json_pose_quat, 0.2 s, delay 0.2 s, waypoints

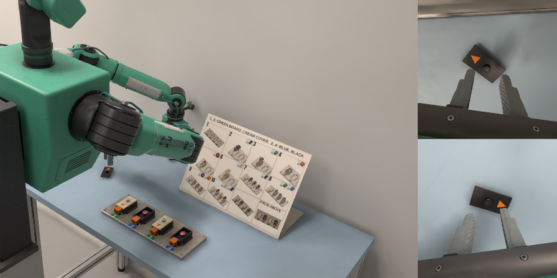R 441 157 67, 0 1 -100, 48 88 0, 35. L 703 58 59, 0 1 -100, -22 -97 -1, 35. Base. Camera -720 -1057 1126, 72 48 -49, 59 -80 8
{"right": {"position": [0.441, 0.157, 0.067], "rotation": [0.001, -0.245, -0.969, -0.003], "gripper": 0.035}, "left": {"position": [0.703, 0.058, 0.059], "rotation": [0.003, -0.994, 0.112, -0.002], "gripper": 0.035}, "base": [0.000, 0.000, 0.000]}

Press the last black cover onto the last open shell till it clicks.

{"right": {"position": [0.437, 0.162, 0.023]}, "left": {"rotation": [0.004, -0.994, 0.112, -0.002]}, "base": [0.000, 0.000, -0.001]}
